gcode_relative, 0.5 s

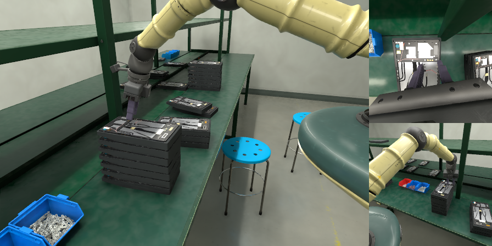R 619 396 973, 17 20 -97, 84 -55 3, 35. Camera -134 579 1286, 81 -41 -42, -45 -89 0

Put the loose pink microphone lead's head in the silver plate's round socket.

G91 G1 X-3.3 Y-4.9 Z-2.2 A0.1 B1.1 C19.1 S28.7
